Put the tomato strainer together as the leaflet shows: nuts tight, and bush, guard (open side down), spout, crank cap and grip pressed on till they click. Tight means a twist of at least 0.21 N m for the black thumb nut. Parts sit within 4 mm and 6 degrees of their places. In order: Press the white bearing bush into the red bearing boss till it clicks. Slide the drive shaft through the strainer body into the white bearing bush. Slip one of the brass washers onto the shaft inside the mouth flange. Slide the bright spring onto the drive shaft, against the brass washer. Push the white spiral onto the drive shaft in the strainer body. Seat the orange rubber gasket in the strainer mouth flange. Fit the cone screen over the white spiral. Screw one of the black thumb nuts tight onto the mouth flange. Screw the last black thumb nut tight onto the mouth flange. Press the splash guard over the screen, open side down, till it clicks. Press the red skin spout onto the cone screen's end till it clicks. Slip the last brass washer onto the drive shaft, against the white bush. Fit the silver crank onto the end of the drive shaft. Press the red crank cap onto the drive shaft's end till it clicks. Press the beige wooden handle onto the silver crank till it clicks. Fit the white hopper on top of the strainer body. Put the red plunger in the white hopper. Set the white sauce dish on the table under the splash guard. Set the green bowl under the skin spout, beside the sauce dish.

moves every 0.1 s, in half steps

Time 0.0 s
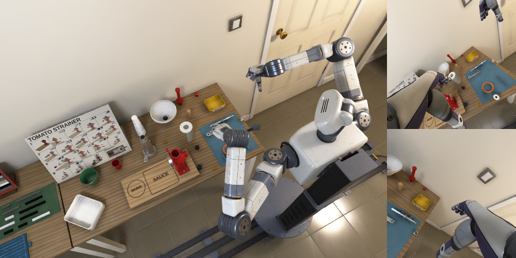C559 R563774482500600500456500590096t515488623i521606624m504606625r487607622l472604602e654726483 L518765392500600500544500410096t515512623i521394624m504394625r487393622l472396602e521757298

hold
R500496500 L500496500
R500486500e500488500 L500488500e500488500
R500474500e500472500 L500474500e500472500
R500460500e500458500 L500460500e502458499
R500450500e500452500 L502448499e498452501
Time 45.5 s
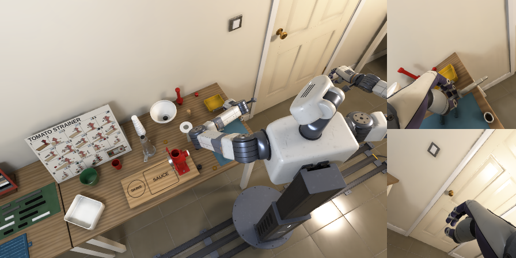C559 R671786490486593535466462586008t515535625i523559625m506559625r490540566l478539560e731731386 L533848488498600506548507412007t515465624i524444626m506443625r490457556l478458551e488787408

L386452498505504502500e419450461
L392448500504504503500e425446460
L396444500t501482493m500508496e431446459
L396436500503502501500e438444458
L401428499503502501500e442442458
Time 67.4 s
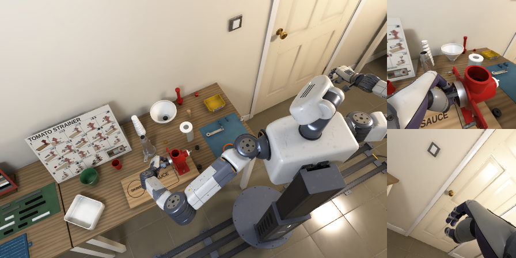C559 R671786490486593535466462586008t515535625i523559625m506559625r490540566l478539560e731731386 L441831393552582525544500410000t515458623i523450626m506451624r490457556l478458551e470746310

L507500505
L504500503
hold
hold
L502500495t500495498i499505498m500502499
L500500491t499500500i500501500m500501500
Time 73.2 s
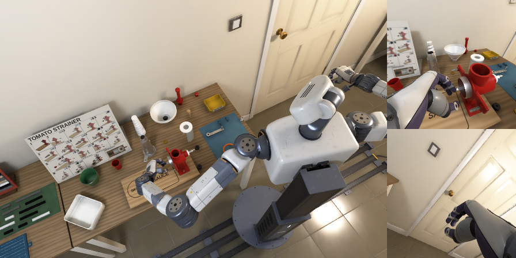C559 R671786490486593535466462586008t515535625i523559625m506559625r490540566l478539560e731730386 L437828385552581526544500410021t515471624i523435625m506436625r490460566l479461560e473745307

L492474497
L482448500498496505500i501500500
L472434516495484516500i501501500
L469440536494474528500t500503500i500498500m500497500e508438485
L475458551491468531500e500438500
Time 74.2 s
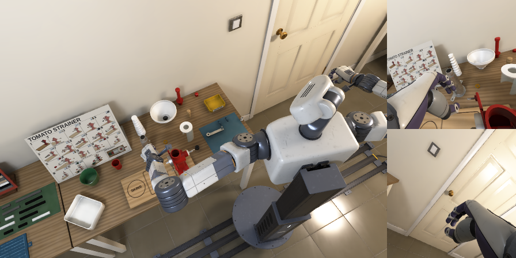C559 R671786490486593535466462586008t515535625i523559625m506559625r490540566l478539560e731730386 L427814402510595529570514430030t515476624i524431625m506431625r490460566l479461560e466717315

L490498541496478522500t500502500i500498500e463450582
L488500547493476526500t500503500i500497500m500497500
L486502557493472530500
L486504564492466533500t500503500i500497500m500497500
L486504568491462534500
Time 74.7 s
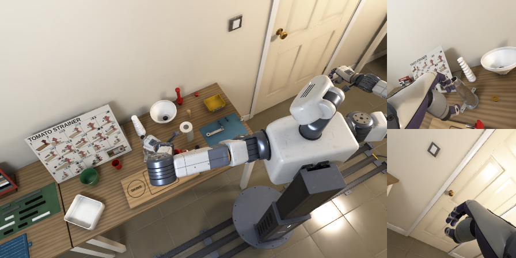C559 R671786490486593535466462586008t515535625i523559625m506559625r490540566l478539560e731731386 L423814415481595523580529447038t515480624i524427625m507427625r490460566l479461560e457711335

L487502570492462536500t500503500i500497500m500497500
L486504573490462537500
L482506579491460539500t500503500i500497500m500497500
L482508588492458540500
L482508595492456542500t500504500i500496500m500496500
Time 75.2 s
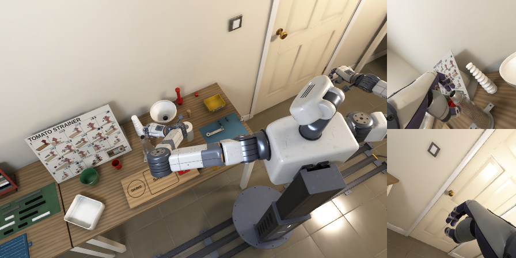C559 R671786490486593535466462586008t515535625i523559625m506559625r490540566l478539560e731730386 L418815433448585504581551472045t515483624i524423625m507423625r490460566l479461560e451736353

L483508601491452543500
L482508604492452542500t500505500i500496500m500496500
L488506599495456539500t500503500
L492504594498460535500t500505500i500496500m500496500e570584648
L496502588501464529500e577558645
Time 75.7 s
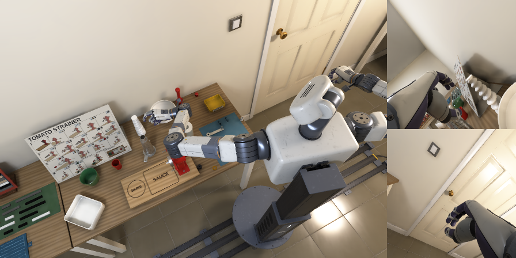C559 R671786490486593535466462586008t515535625i523559625m506559625r490540566l478539560e731730386 L414817455429566476569573497057t515489624i524417625m507417625r490460566l479461560e461767387

L502498582507468521500t500505500i500495500m500495500
L520492573521478502500t500506500i500494500m500494500
L538490561536488483500
L544490529545500465500t500507500i500493500m500493500
L546496499547510456500
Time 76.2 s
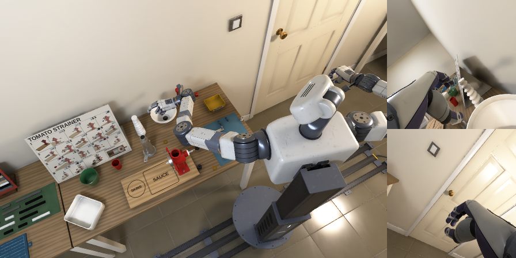C559 R671786491486593535466462586008t515535625i523559625m506559625r490540566l478539560e731730386 L423817469440579484575562523075t515498625i524408625m507408626r490460566l479461560e472771404

L543504471550514449500t500507500i500493500m500493500
L543514457551510447500t500506500i500495500m500495500
L537534445547496442500t501509500i500494501m500491500e452476394
L531556437540482441500t501505500i500495500m500494500
L510582432521462449500t500506499i500493499m500492500
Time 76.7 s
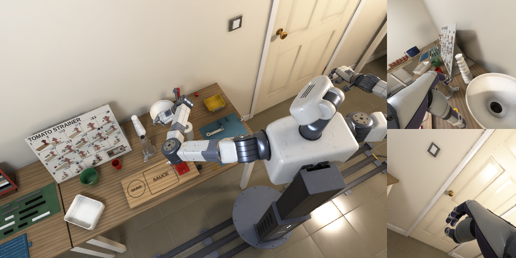C559 R671786490486593535466462586008t515535625i523559625m506559625r490540566l478539560e731731386 L434826458481597518591511540095t515509624i524400626m507398626r490460566l479461560e459767380

L490602433502446456500
L477614442484438465500
L476612454478442475500i500497499
L483596468479458486500t500501500
L489576479485474492500
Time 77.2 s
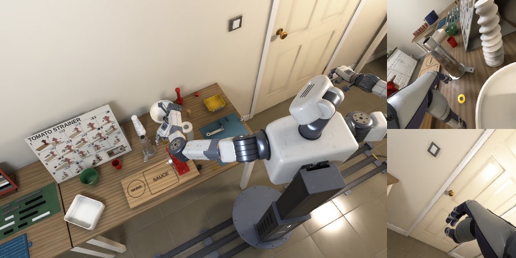C559 R671786490486593535466462586008t515535625i523559625m506559625r490540566l478539560e731731386 L430852445499600502566499575096t515512623i524395624m507393626r490460566l479461560e466777386

L494544489
hold
L499500498501500502500
hold
hold
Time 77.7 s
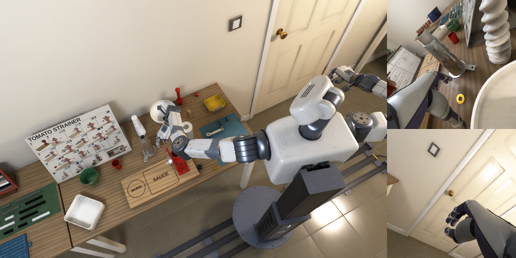C559 R671786490486593535466462586008t515535625i523559625m506559625r490540566l478539560e731731386 L429855444500600500564500577096t515512623i524394624m507393626r490460566l479461560e469779390

Li499500500m499501500
Li497500500m499517499
Li494500500m498546486
Li493500499m499556462
Lm501539455
Lm501517469
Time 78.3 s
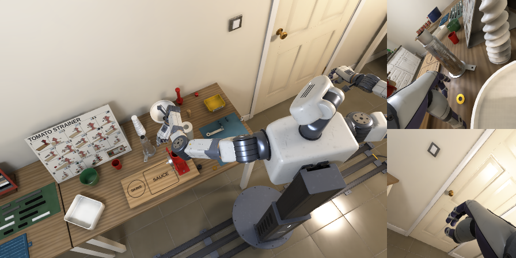C559 R671786490486593535466462586008t515535625i523559625m506559625r490540566l478539560e731731386 L429855444500600500564500577073t515512623i516395624m505452590r490460566l479461560e469779389

Lm501504489
Lm500502493
Lm500500495
hold
hold
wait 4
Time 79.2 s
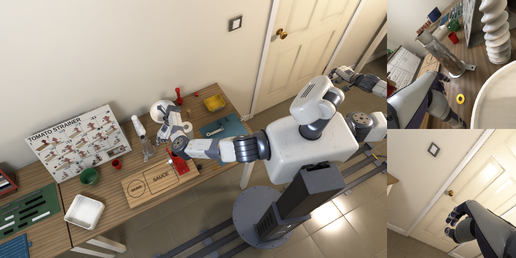C559 R671786490486593535466462586008t515535625i523559625m506559625r490540566l478539560e731731386 L429855444500600500564500577072t515512623i516395623m506456574r490460566l479461560e469779389

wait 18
Lt500496501i499508502
Lt500488501i499519496
Lt500488501
Lt500489499i500514487
Lt500490493i501512486
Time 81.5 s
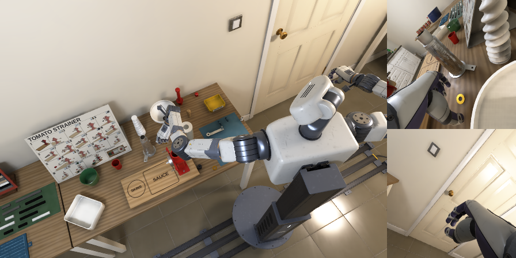C559 R671786490486593535466462586008t515535625i523559625m506559625r490540566l478539560e731731386 L429855444500600500564500577045t515497624i515418615m506456574r490460566l479461560e469779389

Lt501488486i502511490
Lt501489484i501503495
Lt501489489i501502499
Lt499497501i501506498m500500499l500500499
Lt499502501i500502500m501500500l500499500
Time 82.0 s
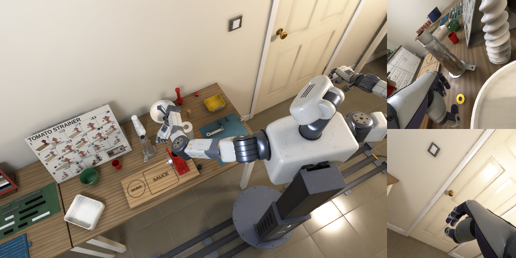C559 R671786490486593535466462586008t515535625i523559625m506559625r490540566l478539560e731731386 L429855444500600500564500577025t516483610i517428607m506456574r490460566l479461559e469779389

Lt500497498i500502500
Lt501488493i501507498m500500497r500500498l500499498
Lt501498497i500498500m499500500r500500501l501500500
Lt500501500i499496501r500500501
Lt500504501m500500502l500501501
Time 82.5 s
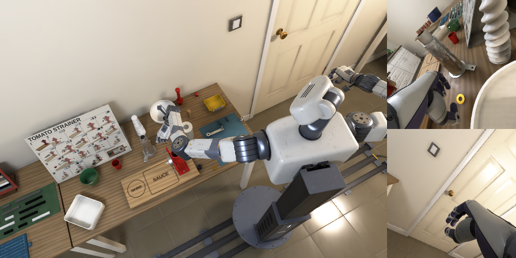C559 R671786490486593535466462586008t515535625i523559625m506559625r490540566l478539560e731731386 L429855444500600500564500577023t516479606i517427607m506456574r490460566l479461559e469779389

hold
L500502500
L498516501500494500500
L498532501500488500500
L498546501500486500500
L497548499500488500500
